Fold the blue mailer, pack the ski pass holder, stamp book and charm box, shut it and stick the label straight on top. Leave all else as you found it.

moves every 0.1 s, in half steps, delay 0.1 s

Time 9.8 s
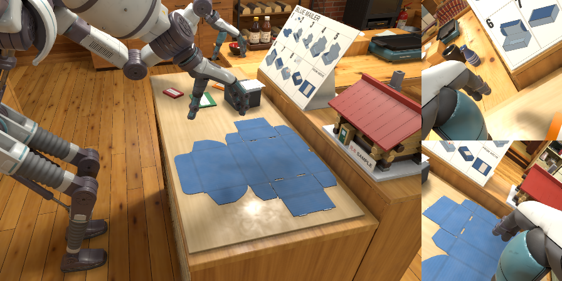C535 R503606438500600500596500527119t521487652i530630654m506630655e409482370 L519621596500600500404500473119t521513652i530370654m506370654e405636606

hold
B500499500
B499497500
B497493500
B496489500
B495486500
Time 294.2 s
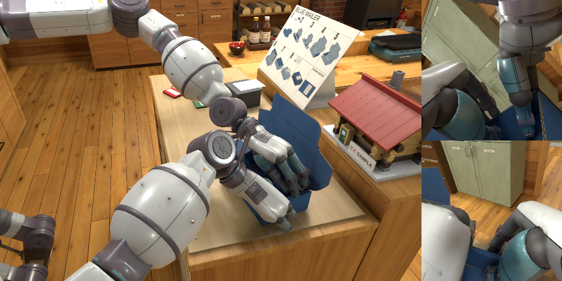C535 R542643378543581540554512416006t521542653i530569654m505568655e435615289 L548633388549582471450554568015t522460653i530424655m506425654e438553495

Rt501509498m501495498 L501516502i499503500
Rt501508498i499496498 L501518502
L500518500
Rt501507498i500497499m500496498 L502520499
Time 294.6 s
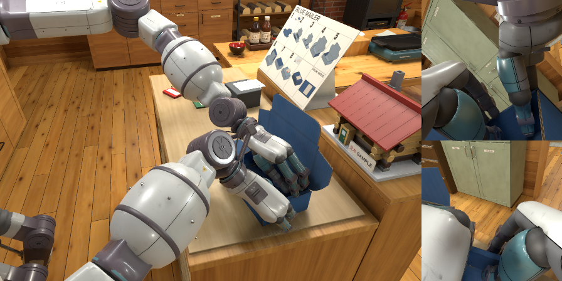C535 R542643378543581539554512416006t521542653i530569654m506568655e435615290 L548633388549582471451554568015t522460653i530424655m506425654e438553495

Rt501506498
L502522501i500504499
hold
hold
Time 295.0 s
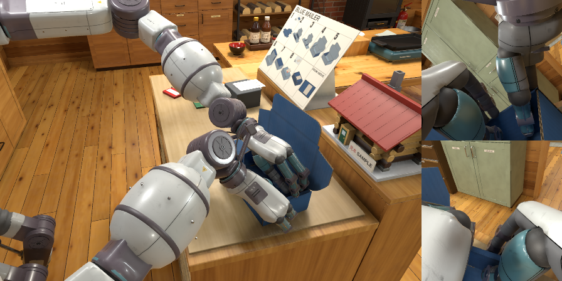C535 R542643378543581539554512416006t521542653i530569654m506568655e435615290 L548633388549582471451554568015t522460653i529424655m506425654e438554495

Li500505498
Rt501507498
Li501505498
Rt502508498 Li501506499
hold
Li500507499
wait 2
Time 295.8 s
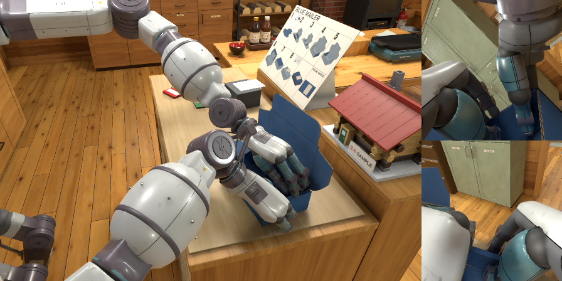C535 R542643378543581539554512416006t521542653i530569654m506568655e435615290 L548633388549582470451554568015t522460653i530424655m506425654e438554495

Li499507498
hold
Li500508498
hold
hold
hold
hold
Li499508498
hold
hold
hold
Li500509498
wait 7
Li501508498
hold
hold
hold
hold
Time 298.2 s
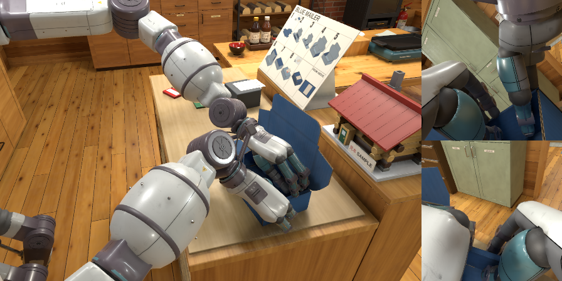C535 R542643378543581539554512416006t521542653i530569654m506568655e435615290 L548633388550582470451554568015t522460653i530425655m506425654e438554495

hold
Li499508498
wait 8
Rt502507499m501495498
hold
hold
Rt502506498
Rt501505498i499498499m500496498
Rt501504499i500499500m500497499
Rt501504499
Rt501506499i500498500
Rm500496498
Rt501505499 Li500509497
Rt501504499i500499499m500497498
Rt501503499m500498499
hold
Rt500503499 Li500508498
Rt501505499m500497499
Rt501506498i500498499m500496498
hold
hold
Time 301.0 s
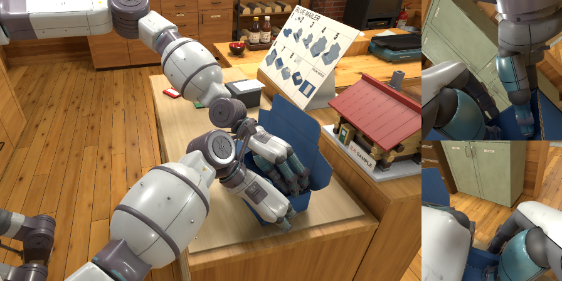C535 R542643378543581539554512416007t522541653i530569654m506568655e435615289 L548633388550582470451554568015t522460653i530425655m506425654e438554495

Rt501507498i500496499
Rt501510498i500495499m501495498
Rt501511497
hold
Rt501509498
Rt501507498i499497499m500496498
Rt500504499i500498499m500498499
Rt500501500i501500500m500499500
Rt500499500i500501500m500501500
Ri500501500
Ri500501500m500501500
Rt500499500i500501500m500502500
Rt500495500i500505500m500505500
Rt500492499i500509500m500511499
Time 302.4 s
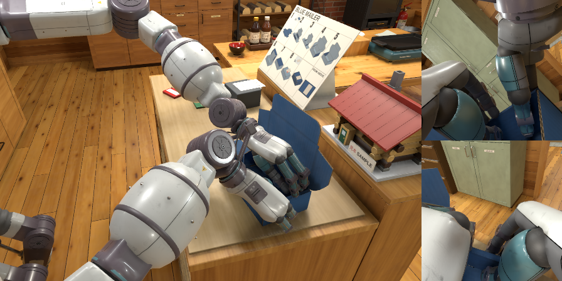C535 R542643378543581540554512416010t521540654i530571654m506570655e435615289 L548633388550582471451554568015t522460653i530425655m506425654e438554495

Rt500495499i500509500
Rt500498500
Rt500502500
hold
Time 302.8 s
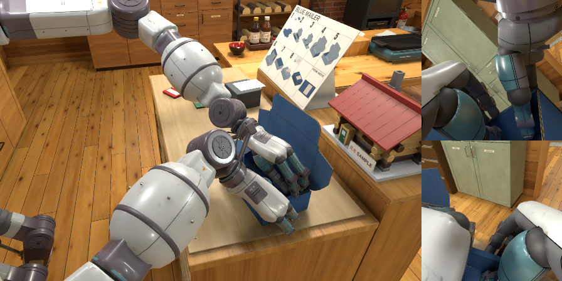C535 R542643378543581540554512416026t521534653i530580654m506580654e435615289 L548633388550582471451554568015t522460653i530425655m506425654e438554495

hold
hold
Li499509498
hold
hold
Li500509498
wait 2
Li501508497
hold
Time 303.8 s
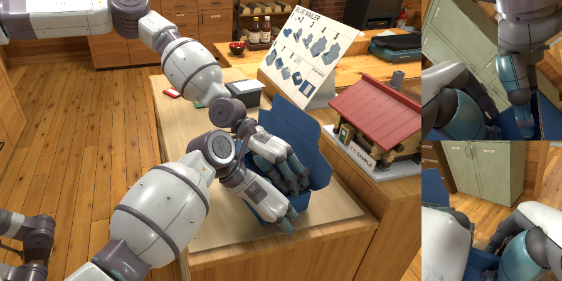C535 R542643378543581540554512416024t521536653i530580654m506581654e435615289 L548633388550582471451554568014t522460653i530425655m506425654e438554495

R504506501
hold
Li500508498
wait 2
L500518500
L500514500
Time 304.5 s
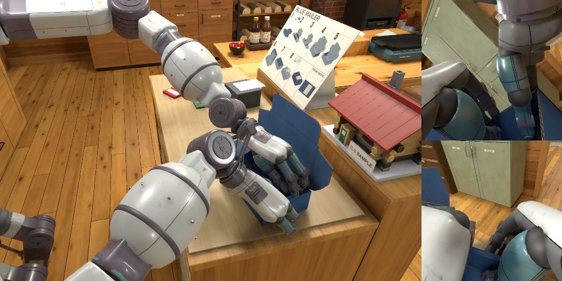C535 R542643378543581540554512416024t521536653i530580654m506581654e435615290 L548633388550582471451554568015t522460653i530425655m506425654e438554495

L500510500
L500506500
L500500500
L498496501
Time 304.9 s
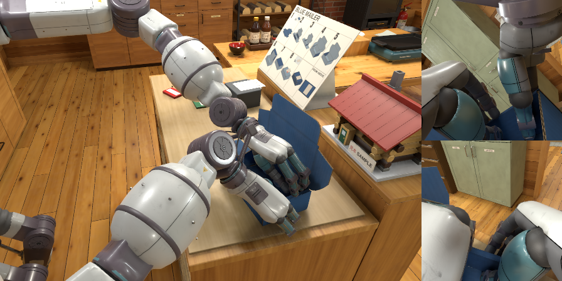C535 R543644378543581540554513416024t521536653i530580654m506581654e435616290 L548633388549582471450554568014t522460653i530427654m506425654e438552495

L498492501e499494502
L500490500i499502499e497496505
L501488502i499500500e499490502
L498488501i500495502e500486500
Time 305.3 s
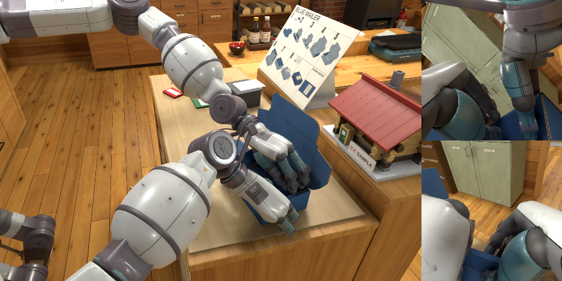C535 R543644378543581540554513416024t521536653i530580654m506581654e435615290 L548631388549583472450553569011t522460653i530432653m506425654e438551495

L500486500i500494502e500486500
R500502500 L500492500i501495501e500494500
Le500498500
hold
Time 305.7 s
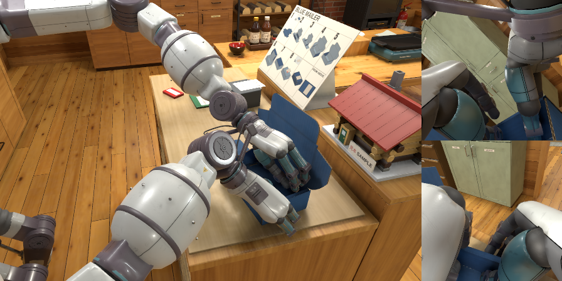C535 R543644378543581540554513416024t521536653i530580654m506580654e435616290 L548629388549583472450553569014t522460653i530426654m506425654e438549495

Li500499500
hold
Rt500498500i499503500m500502500
Rt500494500i499506500m500506500
R500498500t500491500i500509500m500509500
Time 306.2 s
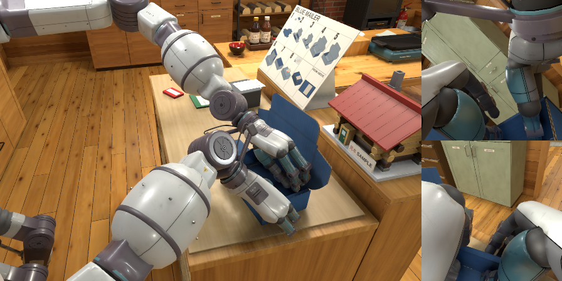C535 R543644378543581540554513416026t521535653i530582654m506581654e435616290 L548629388549583472450553569015t522460653i530425654m506425654e438548495

Rt500491500i500508500m500509500
hold
hold
Ri500501500
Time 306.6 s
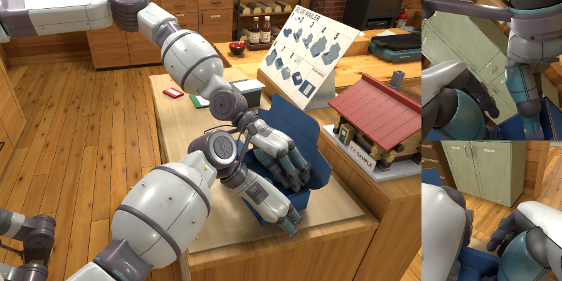C535 R543644378543581540554513416046t521525653i530591654m506591654e435615290 L548629388549583472450553569015t522460653i530425654m506425654e438548495

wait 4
R500500500
R498498501
hold
hold
R499500498
hold
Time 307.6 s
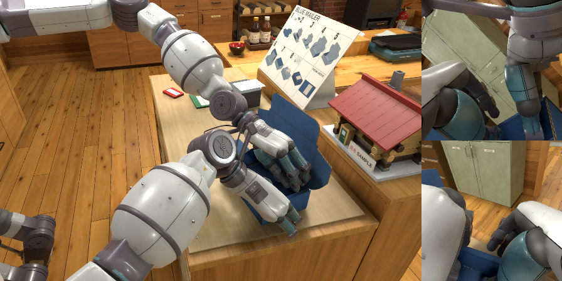C535 R543643378543581540554513416046t521525653i530591654m506591654e435615290 L548629388549583472450553569015t522460653i530425654m506425654e438548495

Rt500501500i500499500m500499500 L499500502t500502500i500498500m500498500
Rt500503500 L489500518t500505500i500495500m500494500
Rt500501500 L478498538t500508500i500491500m500491500
Rt500502500i500499500 L467492564t500511500i500490500m500490500
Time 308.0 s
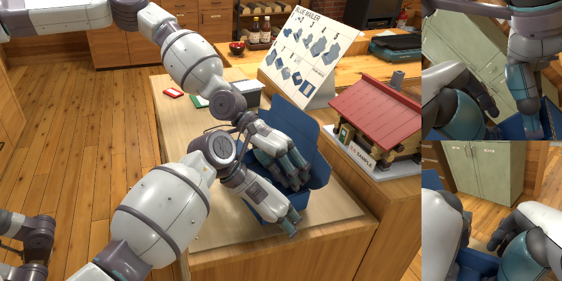C535 R543643377543581540554513416044t521526653i530590654m506591654e435615289 L547629389549583472450553569018t522461653i530423654m506423654e437548496

R499496502t500499500i500500501 L460488581t500510500i500490500m500490500
R495488504i500500501 L454488585t500507500
R491478505i500501500 L453490581498500501500
R490464503i500500499 L451486579494496502500
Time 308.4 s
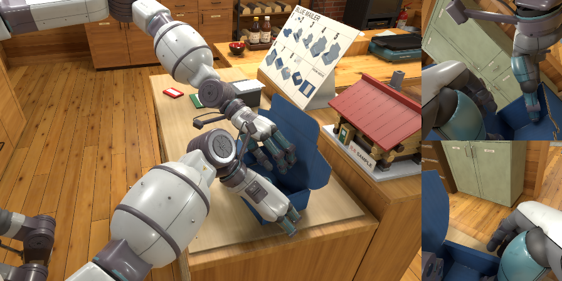C535 R542642378543581540554513417044t521526653i530590655m506590654e435615289 L539627404549582472450553568041t521473653i530411654m506411654e430544511

R490452501 L446482579489494503500
R491446498e511478495 L446478579487492504500
R493452498498498501500e510476493 L446478579487492504500
R493460496498490501500e503478482 L448476576487492504500
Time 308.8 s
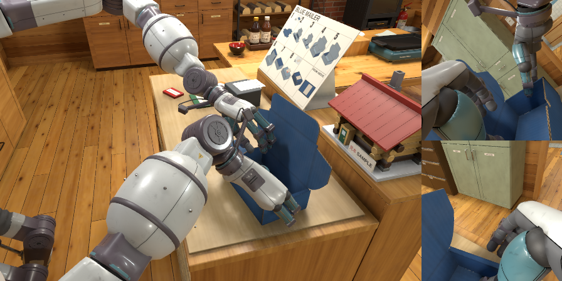C535 R540632378543581540554512416044t521526653i530590654m506590654e437611288 L527622423550581468446557562044t521474653i530410654m506410654e415542532

R493468496499480498500e493480471 L445480575487492504500
R489478499499472498500e484478461 L446482577489492503500
R487482504499466498500e481476458 L451480579489492503500
R484488511499462496500e479476458 L456482582489492503500
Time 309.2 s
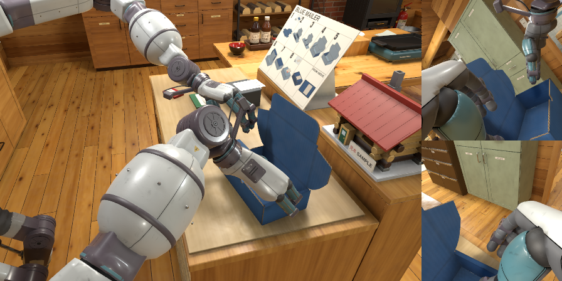C535 R538626378538581544564511424044t521526653i530590654m506590654e436608284 L517618437550579465442561554044t521474653i530410654m506410654e403543544

R485492513499460496500 L458488584489492503500
R486492515499460496500 L460486583490494503500
R486492515499462498500 L462484582490494503500
R486494517499462498500 L465484584490494503500
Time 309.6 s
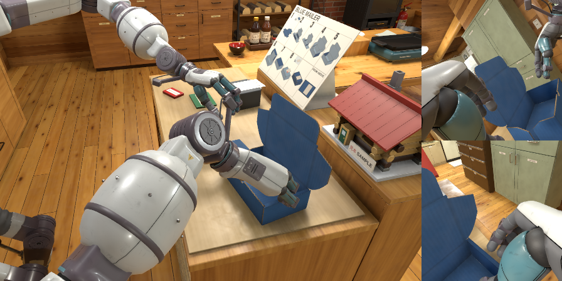C535 R534624381527581551582508444044t521526653i530590654m506590654e432603276 L508615454551577462438564546044t521474653i530410654m506410654e386549557

R488494514499462496500 L466486583490494501500
R489498512499464498500 L469492578490494501500
R490498509501470498500 L471496571492494502500
R492500509501470498500e495480483 L475496562494496502500
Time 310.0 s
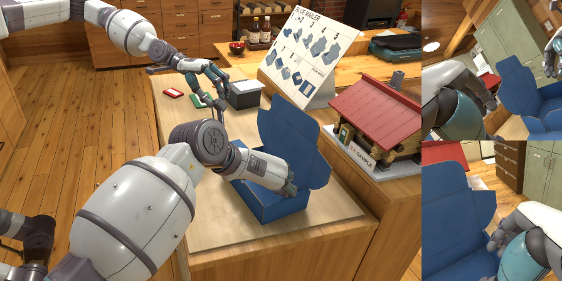C535 R531623384514582555594506467044t521526653i530590654m506590654e430600271 L501612471552575459435566538044t521474653i530410654m506410654e366561566

R492500509499466498500e497478484 L480494552494496500500e438562510
R493500506499464498500e498478486 L485498540e456544505
R493502506499462498500 L494496521e477522501
R493504504499462498500 L499502504498500501500e494510500
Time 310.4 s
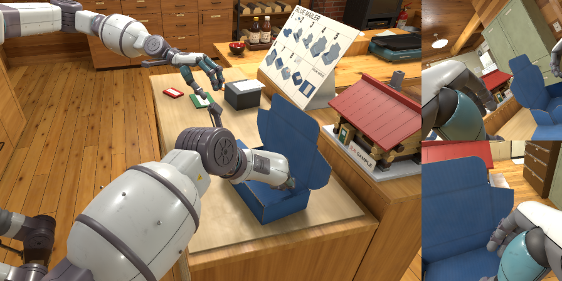C535 R528623386500582557600504493044t521526653i530590654m506590654e429595268 L496611483552574458434566534044t521474653i530410654m506410654e352573568

R494506502499462496500 Le500504500
R492510502499462498500
R493506504499462498500
R493508506499462498500
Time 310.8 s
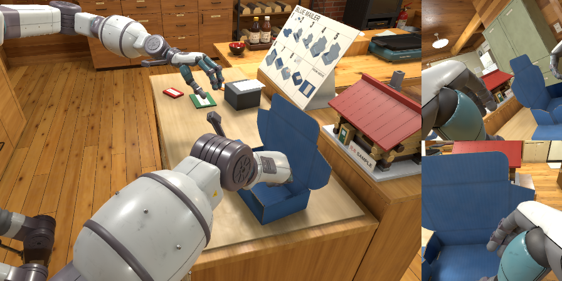C535 R526624387487583554598502521044t521526653i530590654m506590654e430593268 L497611483552574457433567534044t521474653i530410654m506410654e352573568

R494514508501466496500
R495524510501474498500
R495538512500486500500
R497546511
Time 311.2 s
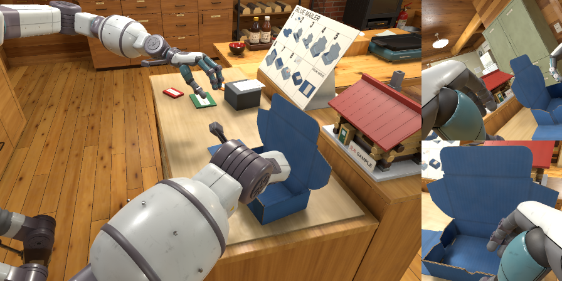C535 R524628389477584550591500542044t521526653i530590654m506590654e432596271 L497611483552574457433567534044t521474653i530410654m506410654e352573568

R497552509
R496550507500500500500
R495540506e497510503
R499524504
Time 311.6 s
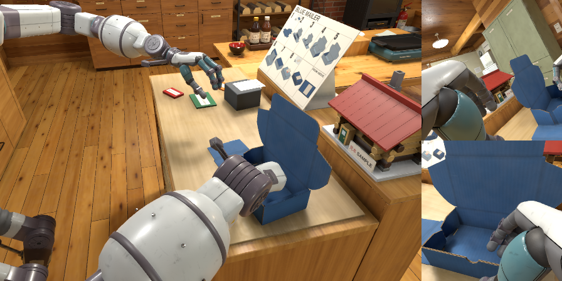C535 R524637391476584549591500542044t521526653i530590654m506590654e431599272 L497611483552574457433567534044t521474653i530410654m506410654e352573568

R500512500
R500504500
hold
hold
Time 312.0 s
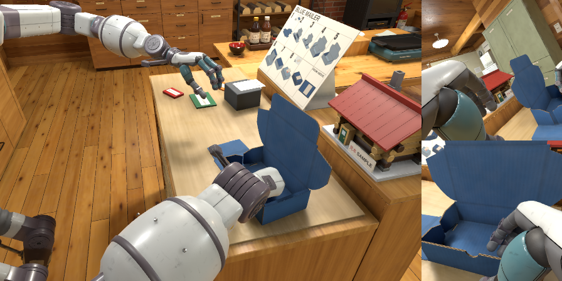C535 R524641391477584549591500542044t521526653i530590654m506590654e431600272 L497611483552574457433567534044t521474653i530410654m506410654e352573568

Rt500502500i500499500m500498500
Rt500504500i500496500m500496500
hold
Rt500504500i500496500m500496500
Rt500503500i500496500m500496500
Rt500503500m500496500
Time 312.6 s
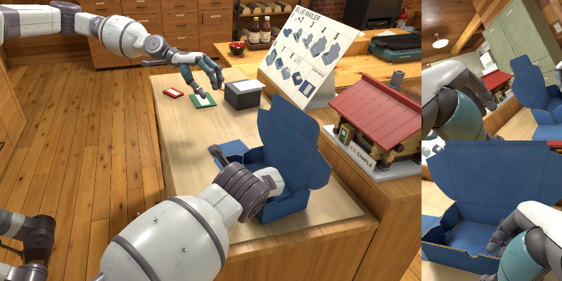C535 R524641391477584549591500542036t521530653i530586654m506586654e431600272 L497611483552574457433567534044t521474653i530410654m506410654e352573568

Rt500503500i500496500m500496500
Rt500503500i500496500m500496500
Rt500503500i500496500m500496500
Rt500504500i500496500m500496500
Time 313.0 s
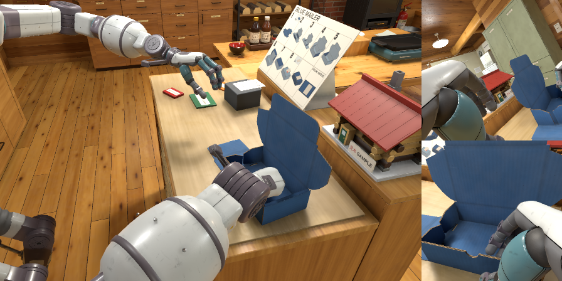C535 R524641391477584549591500542028t521533653i530582654m506581654e431600272 L497611483552574457433567534044t521474653i530410654m506410654e352573568

Ri500496500m500496500
Rt500504500i500496500m500496500
Rt500504500i500496500m500496500
Rt500504500i500496500m500496500
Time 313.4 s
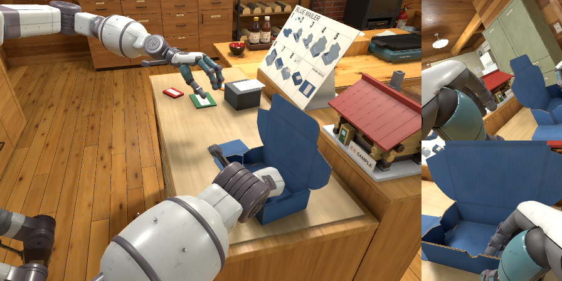C535 R524641391477584549591500542018t522538653i530576654m506576654e431600272 L497611483552574457433567534044t521474653i530410654m506410654e352573568

Rt500504500i500496500m500496500
Rt500504500i500496500m500496500
Rt500504500i500496500m500496500
Rt499504500i500496500m500496500
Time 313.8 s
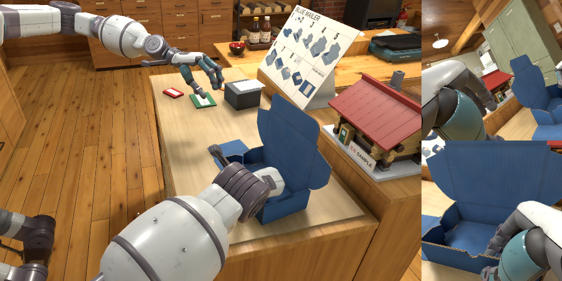C535 R524641391477584549591500542010t522542653i530572654m506571654e431600272 L497611483552574457433567534044t521474653i530410654m506410654e352573568

Rt499504500i500495500m500496500
Rt500504500i500495500m500496500
Rt500505500m500496500
Rt501507498i500496498m500499499
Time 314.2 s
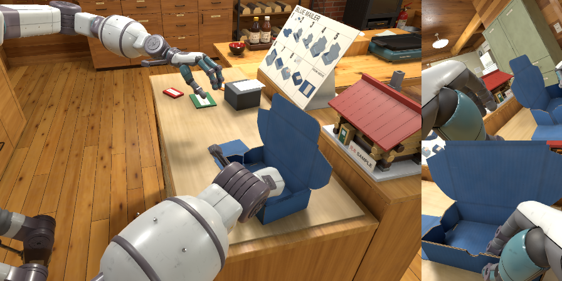C535 R524641391477584549591500542001t521545653i530567655m506567654e431600272 L497611483552574457433567534044t521474653i530410654m506410654e352573568

Rt502517493i500490495m500496497
Rt503527488i499484492m500492495
Ri499483492
Rm501491496
Rt504525490i500483493
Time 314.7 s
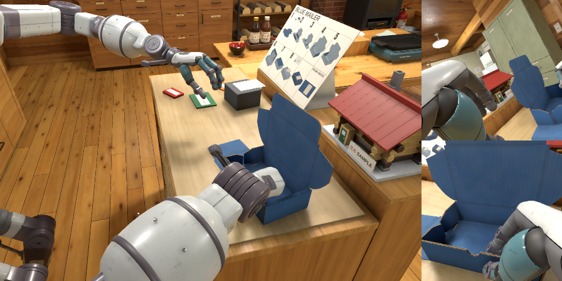C535 R524641391477584549591500542000t521548652i528565654m507566654e431600272 L497611483552574457433567534044t521474653i530410654m506410654e352573568

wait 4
L498502499
L496502495499500502500e500502500
L495504491497500505500
L493506490495502506500
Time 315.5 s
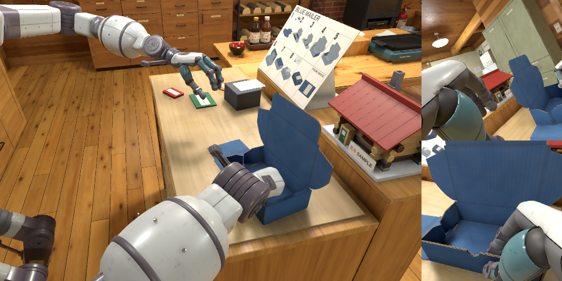C535 R524641391477584549591500542000t521548652i528565654m507566654e431600272 L496611482551574457433566533044t521474653i530410654m506410654e352573568

L492508488493502506500e497516497
L489512484494502508500e497518497
L488510481492502509500e499516496
L485514479491502511500e499518496
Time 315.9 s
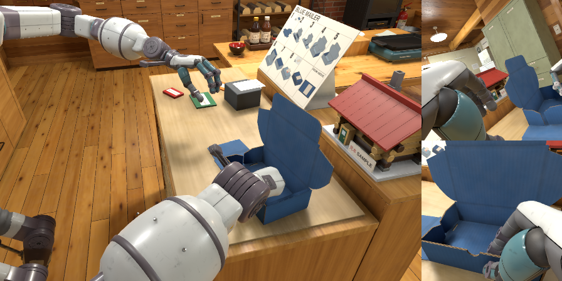C535 R523641391477584549591500542000t521548652i528565654m507566654e431600272 L493614479546575452429563531044t521474653i530410654m506410654e352576567

L485514479491502513500e499520496
L484518480492500515500e497522497
L484518480490500516500e496524495
L484518480488498516500e494524495
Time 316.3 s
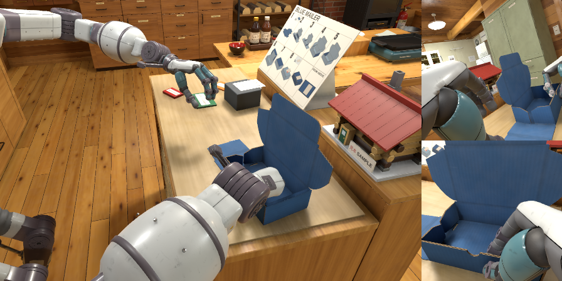C535 R524641391477584549591500542000t521548652i528565654m507566654e431600272 L490617475539576448424559528044t521474653i530410654m506410654e352579567

L482522480489496518500e494526495
L482524482489496518500e492528494
L485522486489494518500e491528492
L486524489489492520500e491530492
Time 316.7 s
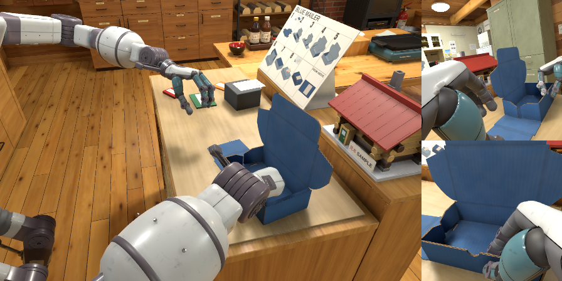C535 R524640391477584550591500542000t521548652i528565654m507566654e431600272 L486621471531575442416551521044t521474653i530410654m506410654e351585566

L487526491490488522500e489532493
L488524493487486520500e488532493
L491522497487482520500e487532491
L492526502487480520500e484534490
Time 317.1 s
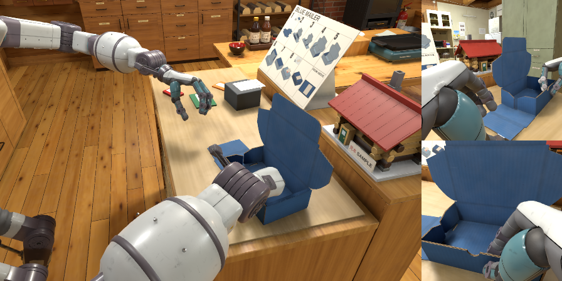C535 R524641391477584549591500542000t521548652i528565654m507566654e431600272 L483626469525574438408539509044t521474653i530410654m506410654e349591564

L496520507487478519500
L498522513486476517500
L501518516488472514500
Rt503526489m500491495 L504516520488470514500e480534489
